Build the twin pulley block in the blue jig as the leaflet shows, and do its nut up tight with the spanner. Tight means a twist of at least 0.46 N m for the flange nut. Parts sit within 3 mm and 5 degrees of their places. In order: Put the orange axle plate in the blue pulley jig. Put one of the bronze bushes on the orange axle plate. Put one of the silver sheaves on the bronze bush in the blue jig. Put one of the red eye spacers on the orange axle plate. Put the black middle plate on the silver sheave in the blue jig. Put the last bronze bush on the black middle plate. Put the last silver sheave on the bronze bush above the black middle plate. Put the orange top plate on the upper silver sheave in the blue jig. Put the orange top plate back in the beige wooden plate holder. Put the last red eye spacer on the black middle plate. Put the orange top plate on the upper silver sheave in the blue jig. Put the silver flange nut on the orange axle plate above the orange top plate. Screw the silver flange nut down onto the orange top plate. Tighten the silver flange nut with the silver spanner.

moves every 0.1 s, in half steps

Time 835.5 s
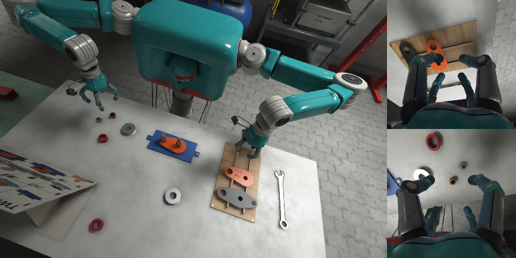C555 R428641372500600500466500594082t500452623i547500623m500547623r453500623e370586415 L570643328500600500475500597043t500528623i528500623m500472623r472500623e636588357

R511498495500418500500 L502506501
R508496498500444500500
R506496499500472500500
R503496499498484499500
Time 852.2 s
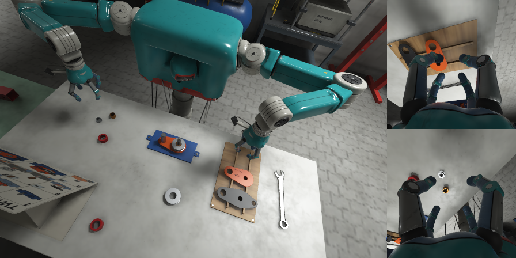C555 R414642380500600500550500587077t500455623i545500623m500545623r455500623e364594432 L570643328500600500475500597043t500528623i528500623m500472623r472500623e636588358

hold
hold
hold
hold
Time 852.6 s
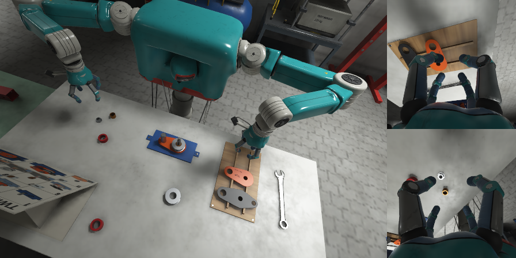C555 R413643380500600500550500587077t500455623i545500623m500545623r455500623e364594433 L570643328500600500475500597043t500528623i528500623m500472623r472500623e636588358

B500500494
B500500485
B500500472
L499496502 B500499461
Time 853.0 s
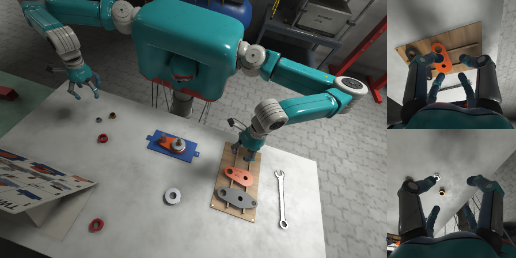C555 R411643385500600500555500584077t500455623i545500623m500545623r455500623e364594438 L565643325499600499481500598043t500528623i528500623m500472623r472500623e634588352

B500498453
B500497445
R499498502 B500496437
L499498502 B500494431
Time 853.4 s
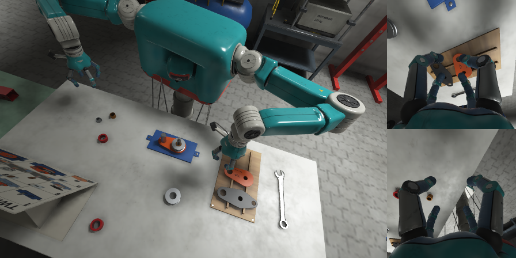C555 R405643403500600500568500573077t500455623i545500623m500545623r455500623e368594461 L546643316500600500498500600043t500528623i528500623m500472623r472500623e620588333

B500492427
B500490423
R501496503 L500496500 B501488421
B501486423
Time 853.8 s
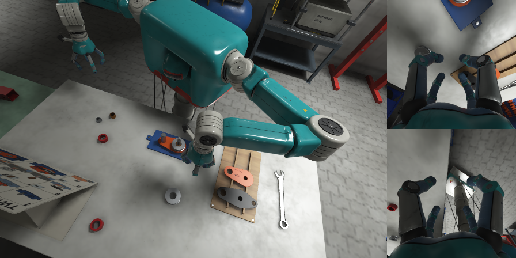C555 R402643427500600500583500555077t500455623i545500623m500545623r455500623e380594492 L519643310499600500521500598043t500528623i528500623m500472623r472500623e595589309

B502483427
B503481429
B504479434
R498498499 B503478447
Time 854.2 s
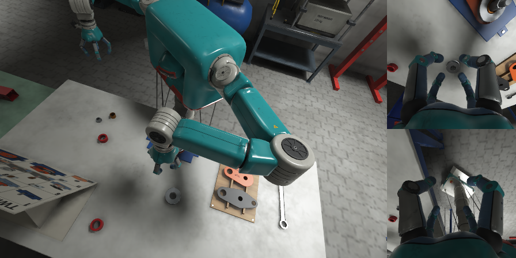C555 R404643449500600499593500536077t500455623i545500623m500545623r455500623e397594519 L493643310500600500542500591043t500528623i528500623m500472623r472500623e566589292

B503476456
B503474460
B502473472
R498498499 L502498501 B501472482
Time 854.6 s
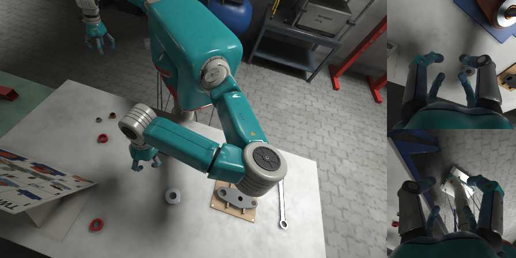C555 R405643458500600499596500526077t500455623i545500623m500545623r455500623e407594530 L480643311500600500551500586043t500528623i528500623m500472623r472500623e549589285

L507496500 B501472486
R504496501
hold
hold
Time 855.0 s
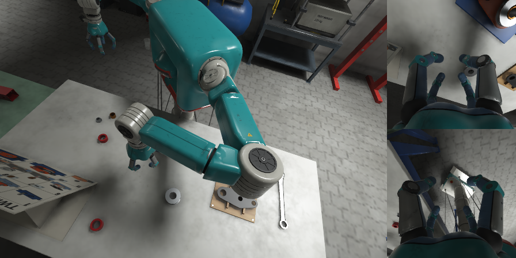C555 R406643460500600500597500525077t500455623i545500623m500545623r455500623e409594532 L478643311499600500552500585043t500528623i528500623m500472623r472500623e546588284

L503498499
hold
hold
L498498496t500501500i501500500m500499500r499500500 B500500500
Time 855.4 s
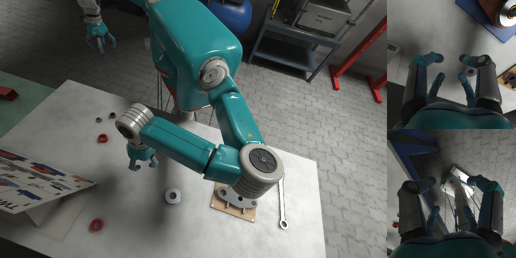C555 R406643460500600500597500525077t500455623i545500623m500545623r455500623e409594532 L479643311499600500552500585043t500528623i528500623m500472623r472500623e546588284

L483498476t500508500i508500500m500492500r492500500
L466498455
L453496434
L444496425
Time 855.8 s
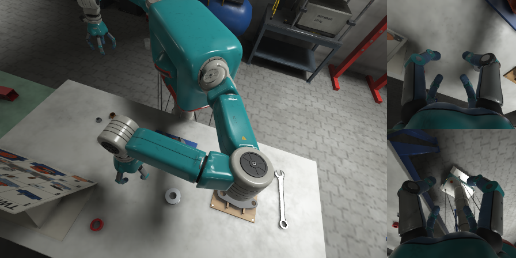C555 R406643460500600500597500525077t500455623i545500623m500545623r455500623e409594532 L472643302500600500552500585057t500535623i535500623m500465623r465500623e542591283

L441494420500498500500
L439494419
L439494419
L439498419
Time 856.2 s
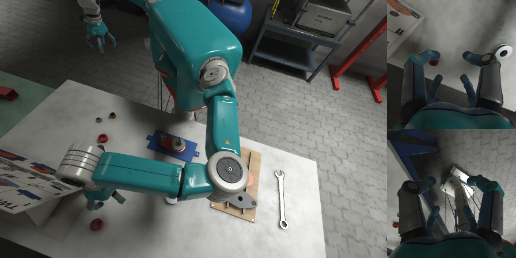C555 R406643460500600500597500525077t500455623i545500623m500545623r455500623e409594532 L457643282500600501551499586059t500536623i536500623m500464623r464500623e530596283

L439508422
L441522428
L452546446
L469564464
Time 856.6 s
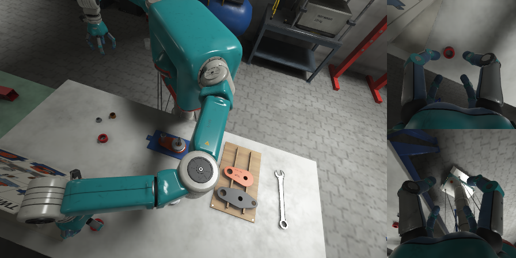C555 R406643460500600500597500525077t500455623i545500623m500545623r455500623e409594532 L445651268500600501551499586059t500536623i536500623m500464623r464500623e516601285

L485564483
L496550495
L503526499
L502506501
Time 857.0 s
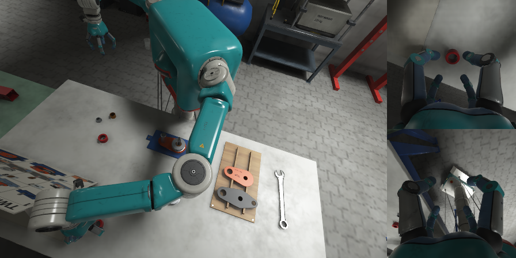C555 R406643460500600500597500525077t500455623i545500623m500545623r455500623e409594532 L444660266500600500551500586059t500536623i536500623m500464623r464500623e514606286

L500498500
hold
hold
hold
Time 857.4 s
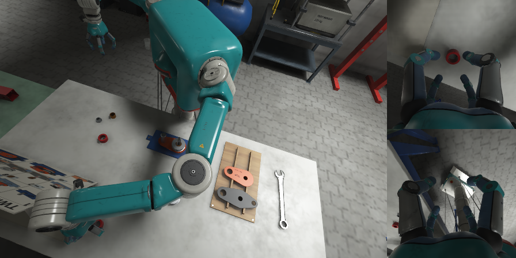C555 R406643460500600500597500525077t500455623i545500623m500545623r455500623e409594532 L444661266500600500551500586059t500536623i536500623m500464623r464500623e514606286

L506518502
L507542500
L506546499
L503534499
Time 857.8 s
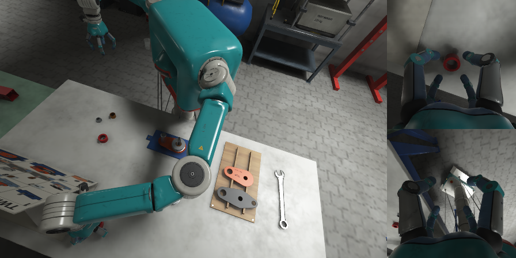C555 R406643460500600500597500525077t500455623i545500623m500545623r455500623e409594532 L445669266500600500551500586059t500536623i536500623m500464623r464500623e514609286

L502524501
L502516501
L500508500
L500502500
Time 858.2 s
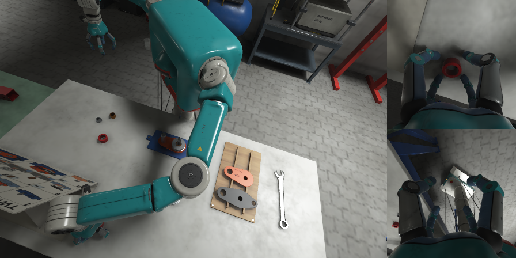C555 R406643460500600500597500525077t500455623i545500623m500545623r455500623e409594532 L445673266500600500551500586059t500536623i536500623m500464623r464500623e514612287

hold
hold
hold
Lt500492500i492500500m500508500r508500500
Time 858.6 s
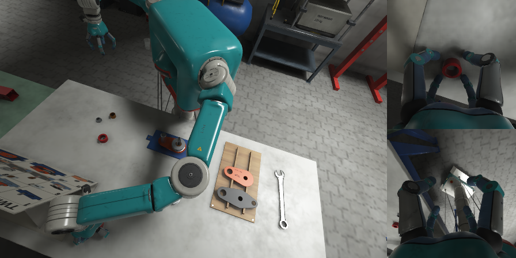C555 R406643460500600500597500525077t500455623i545500623m500545623r455500623e409594532 L445673266500600500551500586059t500536623i536500623m500464623r464500623e514612287

Lt500488500i488500500m500512500r512500500
Lt500488500m500512500r512500500
Lt500490500i489500500m500511500r511500500
Lt500496499i494500498m500506498r506500498
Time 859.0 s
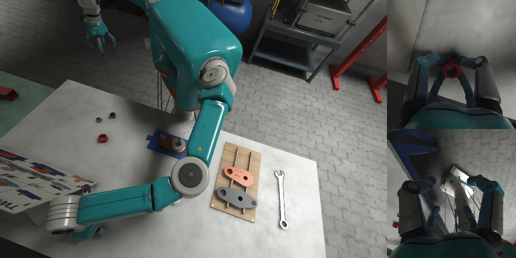C555 R406643460500600500597500525077t500455623i545500623m500545623r455500623e409594532 L445673266500600500551500586033t500523623i524500623m500476623r476500623e514612287

Lt500498500i498500500m500503500r503500500
Lt500497499i497500499m500504499r504500499
Lt500492497i489500497m500512496r512500496
Lt500487494i482500492m500519491r519500491
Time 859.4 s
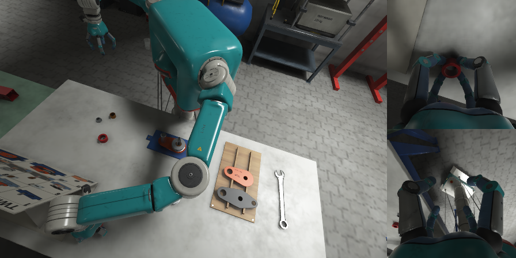C555 R406643460500600500597500525077t500455623i545500623m500545623r455500623e409594532 L445673266500600500551500586031t500522623i522500623m500477623r478500623e514612287

Lt500486493i481500491m500521490r520500490
Lt500487494
Lm500519491
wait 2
L502472501
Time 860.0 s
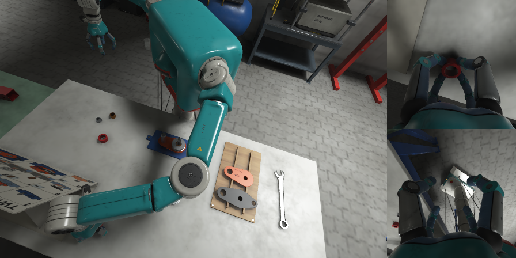C555 R406643460500600500597500525077t500455623i545500623m500545623r455500623e409594532 L445673266500600500551500586030t500521622i522500622m500478623r479500623e514612287

L502444501
L503416499
L503400499500498500500
L506392499500496500500
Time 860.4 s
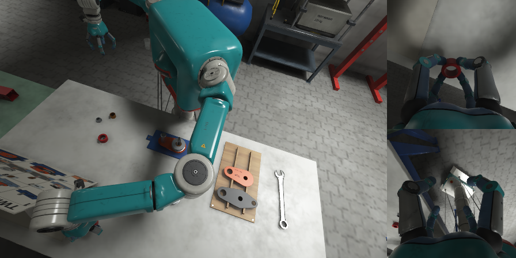C555 R406643460500600500597500525077t500455623i545500623m500545623r455500623e409594532 L445660266499600500551500586030t500521622i522500622m500478623r479500623e515604286

L514392497
L536410491500496500500
L556434490
L558464528500496500500
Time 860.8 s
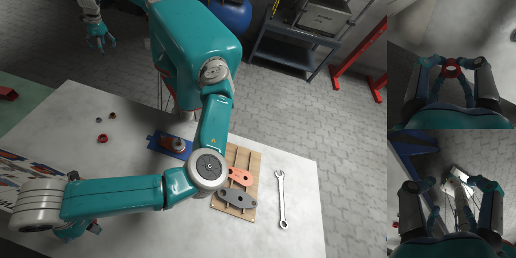C555 R406643460500600500597500525077t500455623i545500623m500545623r455500623e409594532 L452638264499600500548501588030t500521622i522500622m500478623r479500623e521596284

L548486574500496500500
L533496600501496498500
L517498606501496498500
L502500606500496500500
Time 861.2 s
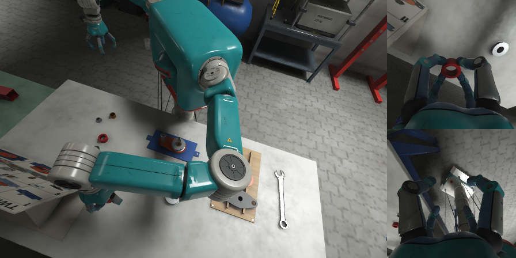C555 R406643460500600500597500525077t500455623i545500623m500545623r455500623e409594532 L459637280500600500546501589030t500521622i522500622m500478623r479500623e531594283

L492498606502496501500
L484496608502496501500
L480496607501494498500
L476498605501494498500
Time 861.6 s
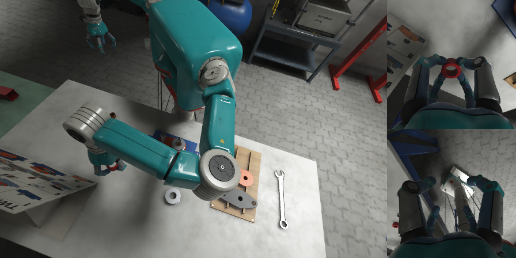C555 R406643460500600500597500525077t500455623i545500623m500545623r455500623e409594532 L456637307500600499542501591030t500521622i522500622m500478623r479500623e523596284

L473496603
L471496602502496501500
L469494602500494500500e423498524
L469494602500496500500e421482531
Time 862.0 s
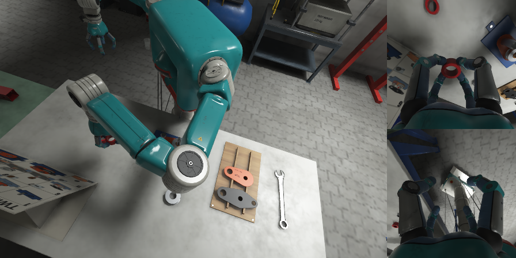C555 R406643460500600500597500525077t500455623i545500623m500545623r455500623e409594532 L450637326500600500540500592030t500521622i522500622m500478623r479500623e507597288

R502498501 L469494602500496500500e422480536
L473496603502496501500
L475496604502496501500
L475498604500496500500
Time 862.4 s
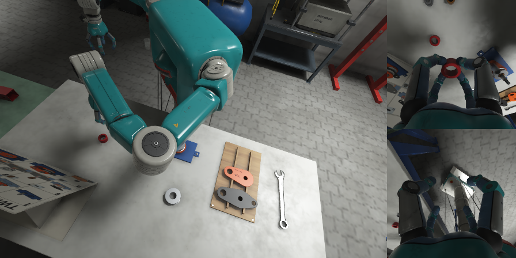C555 R406643460500600500597500525077t500455623i545500623m500545623r455500623e409594532 L442637352500600500536500593030t500521622i522500622m500478623r479500623e489595297

L472496604500496500500
L472496604
L473498603502498501500
L474498601502496501500
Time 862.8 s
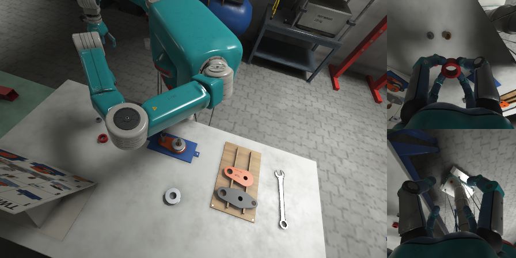C555 R406643460500600500597500525077t500455623i545500623m500545623r455500623e409594532 L436637375500600500534500594030t500521622i522500622m500478623r479500623e472595313

L476502595
L485520565499498502500
L494534530
L500524507
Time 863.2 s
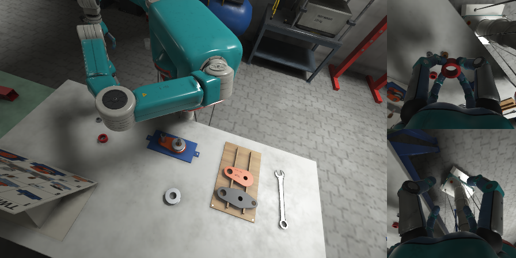C555 R406643460500600500597500525077t500455623i545500623m500545623r455500623e409594532 L432642389500600499532501595030t500521622i522500622m500478623r479500623e465596325

L502506501
hold
L502496501
hold
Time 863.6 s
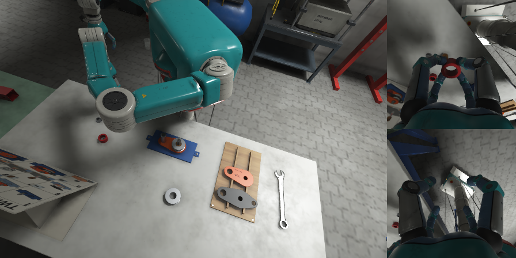C555 R406643460500600500597500525077t500455623i545500623m500545623r455500623e409594532 L432643389500600500532501595030t500521622i522500622m500478623r479500623e465597325

B500500506
B499500515
B498500527
R503496499 L504496501 B498501537
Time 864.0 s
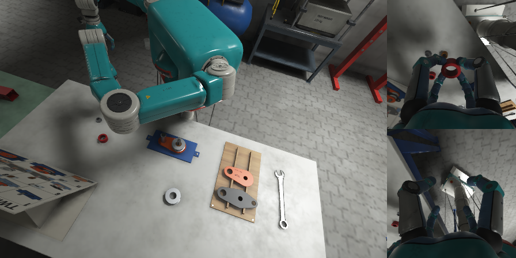C555 R405643456500600500596500529077t500455623i545500623m500545623r455500623e405594528 L433643386500600500528501596030t500521622i522500622m500478623r479500623e469597324

B497502546
L499498497 B496503555
R501498498 B496505563
B496507569
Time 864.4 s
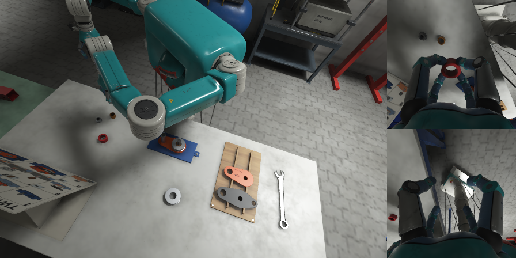C555 R402643441500600499590500543077t500455623i545500623m500545623r455500623e391594512 L441643377500600499513501599030t500521622i522500622m500478623r479500623e486597320

B496508575
L501498498 B495510581
B495512582
R502496501 B494515582
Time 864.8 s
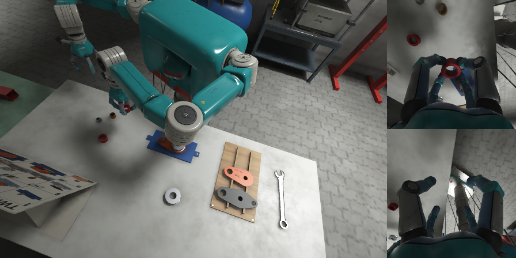C555 R402643418500600500578500562077t500455623i545500623m500545623r455500623e375594485 L455643364500600499491501600030t500521622i522500622m500478623r479500623e511597319

B493518578
B493521576
B493523574
B494526567
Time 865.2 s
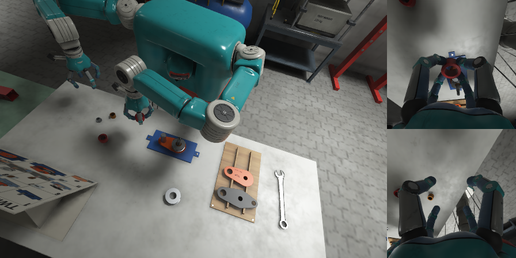C555 R407643396500600500563500578077t500455623i545500623m500545623r455500623e366594455 L470643355500600499470501595030t500521622i522500622m500478623r479500623e534597323

B494528558
Lm501520491r518500492 B494531545
B494533535
B494534528
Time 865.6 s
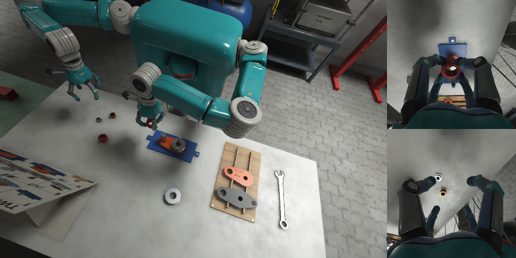C555 R412643381500600500551500586077t500455623i545500623m500545623r455500623e363594434 L480643350500600499456500590030t500521622i522500622m500478623r479500623e549597328

R501496503 B495536520
hold
hold
R501498503
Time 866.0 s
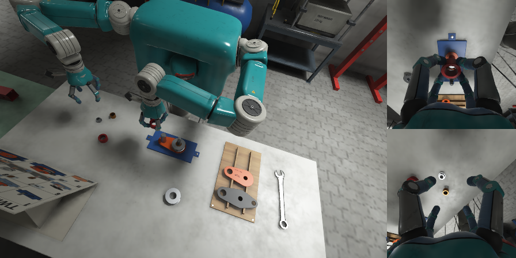C555 R413643379500600500549500587077t500455623i545500623m500545623r455500623e363594431 L482643350500600499454500589030t500521622i522500622m500478623r479500623e551597330

R501498503 L499498502
hold
hold
hold
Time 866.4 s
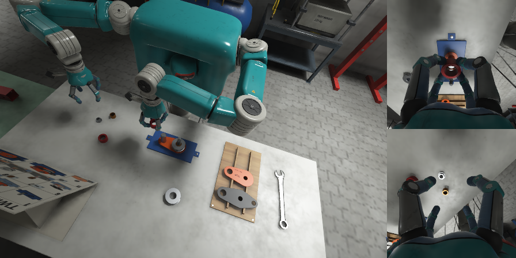C555 R413643379500600500548500588077t500455623i545500623m500545623r455500623e363594431 L482643350500600500453500588030t500521622i522500622m500478623r479500623e552597330

hold
hold
Lm501520490
L506500499 B500500500
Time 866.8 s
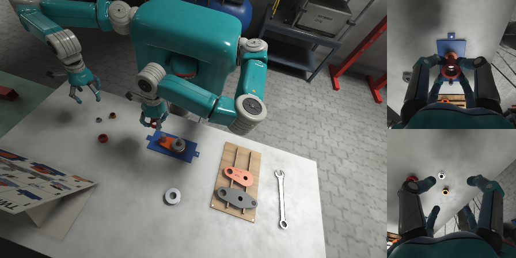C555 R414643379500600500548500588077t500455623i545500623m500545623r455500623e363594431 L483643350500600499453501588030t500521622i522500622m500478623r479500623e552597330

L532512493
L552526485
L538542490
L515544496
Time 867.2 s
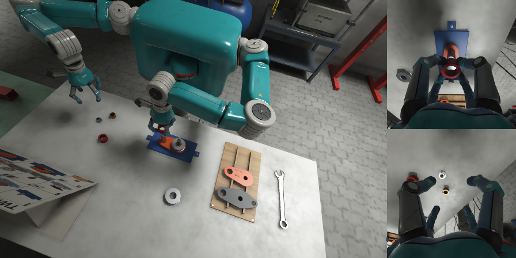C555 R414643379500600500548500588077t500455623i545500623m500545623r455500623e363594430 L490648348500600499453500588030t500521622i522500622m500478623r479500623e560601329

R498498503 L503526499
L501506503500502500500
L501498503
L499496502500500500500
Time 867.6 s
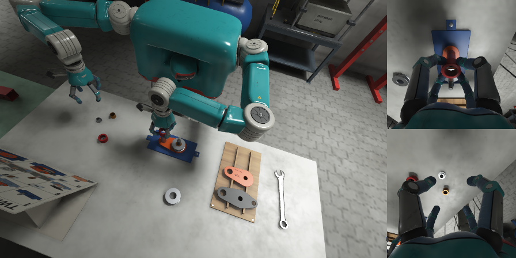C555 R414643379500600500548500588077t500455623i545500623m500545623r455500623e363594431 L491653347500600499454500589030t500521622i522500622m500478623r479500623e561603329

hold
hold
hold
R527492499500502500500t500505500i495500501m500495501r505500500 L502500501t500488495i481500491m501520490
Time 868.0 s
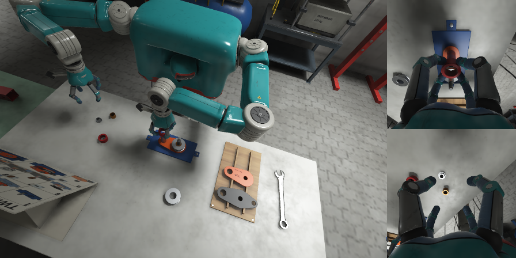C555 R414643379500600500548500588077t500455623i545500623m500545623r455500623e363594431 L490653347500600500453500588030t500521622i522500622m500478623r479500623e560603329

R554490499t500512500i488500501m500488501r512500500 L502506501m501520490
R570508497499502502500t500512500 L501510498m501520490
R570530497t500511500i489500500m500489500r512500500 L500510500m501520490
R552554499500502500500t500505498i493500498m500493498r507500498 L500512500m501520490
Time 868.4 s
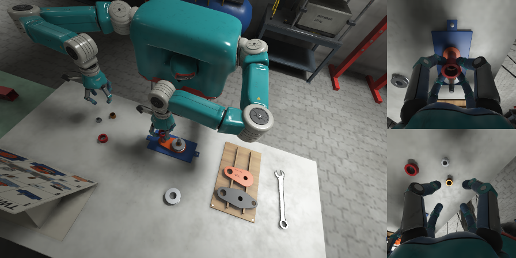C555 R427646379499600499549501587054t500467623i534500624m500534624r466500624e367600418 L490656347500600500453500588030t500521623i522500622m500478623r479500623e561605329

R530566499t500503500i496500500m500496500r503500500 L502514501m501520490
R513560499500500500500t500505499i494500498m500493498r506500498 L501520503m501520491
R503548499t500509497i487500496m500487496r512500496 L501528503m501520491
R500526500t500502499i497500499m500497499r504500499 L499522502m501520491
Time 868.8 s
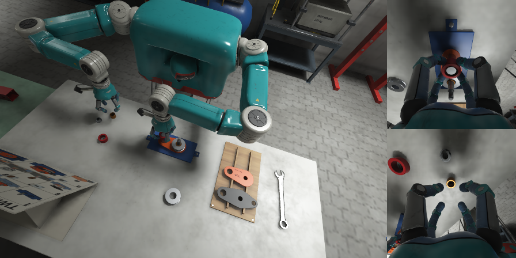C555 R431659378499600500550501587039t500473622i526500622m500526622r473500622e369609414 L491660347500600500453500589030t500521623i522500622m500478623r479500623e561607329

Rt500497501i503500501m500504501r497500501 L499518502m501520490
Ri507500503 L499520502i482500491m501520490
Rm500505502r495500502 L498520503m501520490
L498514503m501520490
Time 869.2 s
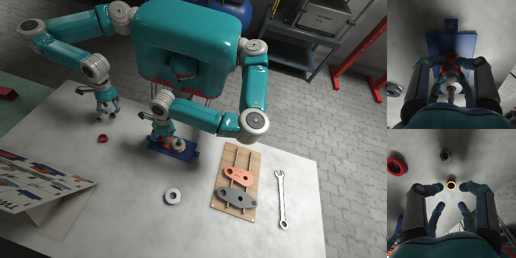C555 R431660378499600500550501587044t500471623i528500623m500528622r472500622e369609415 L491665347500600500453500588030t500521623i522500622m500478623r479500623e561610330

L499506502m501520490
L499502502m501520490
L499500502m501520490
Lm501520490
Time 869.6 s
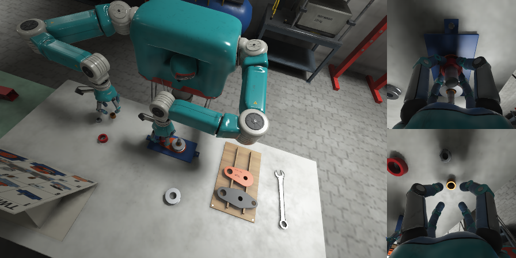C555 R431660378499600500550501587046t500471623i529500623m500530623r470500623e369609415 L491667347500600500453500589030t500521623i521500622m500478623r479500623e561611330

L499498502m501520490
Lm501520490
Lm501520490
R499500502 Lt500491496i486500494m501515493r514500494
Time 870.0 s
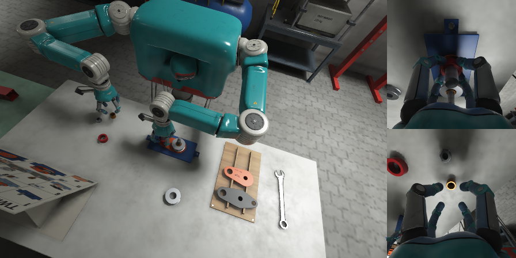C555 R431660378499600500550501587046t500471623i529500623m500530623r470500623e369609415 L491667347500600500453500589030t500521623i521500622m500478623r479500623e561611330

R494518501 L499494502t500497499i495500498m500505498r505500498
R491536499 L497488501t500501500i501500500m500499500r499500500
R494540498 L497474501t500502500i502500500m500498500r498500500
R499536502 L499456502t500503500i503500500m500497500r497500500
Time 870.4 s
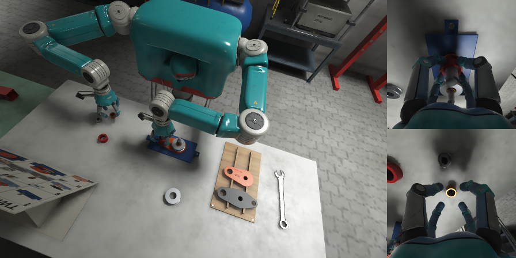C555 R430666378499600500550501587046t500471623i529500623m500530623r470500623e369613416 L490666347500600500454500589033t500522623i523500622m500476623r476500623e561610330

R502528504 L501432503t500504500i504500500m500497500r497500500
R503520502 L503412502t500512500i512500500m500489500r488500499
R502508501 L516406491t500520500i520500501m500481500r480500500
R499500502 L530414477t500526500i527500501m500475500r475500500
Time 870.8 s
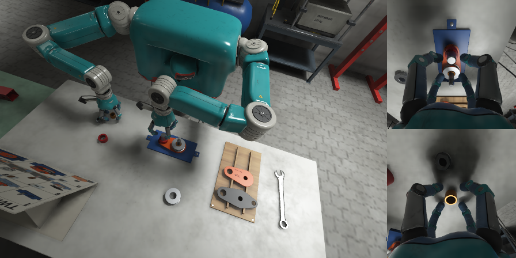C555 R430673378499600500550501587046t500471623i529500623m500530623r470500623e369616417 L492648346500600499454500589054t500534623i533500623m500467623r466500623e562600328

L554446460500498500500t500525500i526500500m500475500r475500500
L575478447
L587494441
R502496501 L590496440
